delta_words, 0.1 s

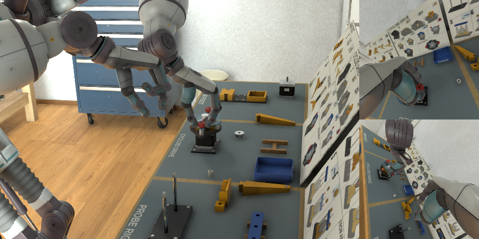R -79 437 1177, 29 95 -14, 86 -19 48, 10, tips 21 36 153, 24 79 155, 9 55 93. L 41 579 1426, -1 100 -2, -98 -1 -19, 16, tips 22 -39 153, 33 -75 154, 9 -74 154. Base. Camera 691, -1 37 93, 100 4 0

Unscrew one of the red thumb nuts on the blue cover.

R right 1 away 2 open 1t500500500i500500500m500500500 L away 1 tipaway 1 ccw 27 close 15t500487496i499506498m500508497 B500500500
